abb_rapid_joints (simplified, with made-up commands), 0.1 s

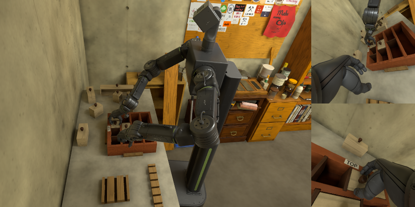R joints 57 2 -97 66 23 -66 94, 539 63 95, 0 3 -100, 99 -13 -1, 39, tips 12 13 104, 20 65 104, 5 65 104, -9 35 50, -18 34 46. L joints 59 85 -84 109 100 -34 -35, 430 341 228, 0 0 -100, -68 73 0, 30, tips 12 -18 104, 20 -60 105, 5 -61 105, -9 -34 56, -18 -33 50. Torso joints 941. Base. Camera 338 1079 1068, -3 -79 -61, -100 -2 9
T_ROB_R: MoveAbsJ [57.4,1.8,-97.2,65.7,22.9,-66.0,94.1], v10, fine, tool0;
T_ROB_R: g_MoveTo 38.8;
T_ROB_R: Set_thumb [12.5,13.2,103.8];
T_ROB_R: Set_index [19.7,64.6,104.5];
T_ROB_R: Set_middle [5.0,64.6,103.8];
T_ROB_R: Set_ring [-8.8,35.2,49.9];
T_ROB_R: Set_little [-18.4,33.6,45.6];
T_ROB_L: MoveAbsJ [58.7,84.8,-84.1,109.4,100.3,-33.7,-35.2], v10, fine, tool0;
T_ROB_L: g_MoveTo 30.3;
T_ROB_L: Set_thumb [12.3,-17.7,104.1];
T_ROB_L: Set_index [20.0,-60.2,104.9];
T_ROB_L: Set_middle [5.3,-61.0,104.9];
T_ROB_L: Set_ring [-8.7,-34.1,55.8];
T_ROB_L: Set_little [-18.3,-32.8,50.4];
Set_torso [941.4];
Set_base [0.0,0.0,0.0];

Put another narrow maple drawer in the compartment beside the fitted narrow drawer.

T_ROB_R: MoveAbsJ [57.8,2.0,-96.9,66.5,23.2,-66.7,93.9], v40, fine, tool0;
T_ROB_R: g_MoveTo 44.7;
T_ROB_R: Set_thumb [12.5,14.2,104.8];
T_ROB_R: Set_index [19.7,70.2,104.6];
T_ROB_R: Set_middle [6.1,69.0,104.1];
T_ROB_R: Set_ring [-8.8,34.2,54.3];
T_ROB_R: Set_little [-18.4,33.6,48.6];
T_ROB_L: MoveAbsJ [58.7,84.7,-84.1,109.3,100.3,-33.8,-35.3], v10, fine, tool0;
T_ROB_L: g_MoveTo 30.2;
T_ROB_L: Set_thumb [12.2,-17.5,104.1];
T_ROB_L: Set_index [19.9,-60.3,104.9];
T_ROB_L: Set_middle [5.2,-61.1,104.8];
T_ROB_L: Set_ring [-8.7,-34.1,56.1];
T_ROB_L: Set_little [-18.1,-32.8,50.4];
Set_base [-0.2,0.0,0.0];
